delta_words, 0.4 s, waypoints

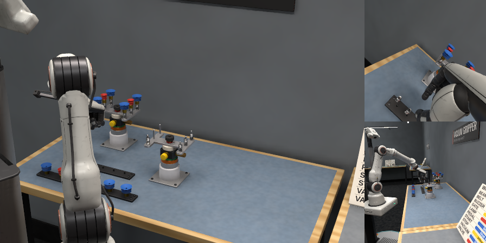R -348 814 1671, 1 100 -1, 29 0 96, 13, tips 21 42 177, 22 91 178, 9 62 106, -14 57 94, -30 55 84. Camera 917, 1 41 91, 100 -1 0

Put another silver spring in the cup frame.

R left 8 down 69 near 4 tipaway 0t500500500i500499500m500500499r500500500l500500500
